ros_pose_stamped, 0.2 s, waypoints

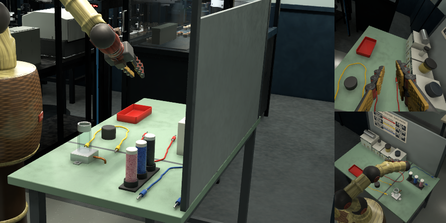R 566 -19 296, 35 74 -58, 93 -18 33, 28. Camera 681 -1843 720, 0 95 -30, 100 1 4
pose: {position: {x: 0.5657, y: -0.0191, z: 0.2963}, orientation: {x: -0.635, y: -0.622, z: -0.430, w: 0.158}}
gripper: {position: 0.0280}

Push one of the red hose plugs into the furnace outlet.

pose: {position: {x: 0.5655, y: -0.0188, z: 0.2767}, orientation: {x: -0.636, y: -0.622, z: -0.430, w: 0.158}}
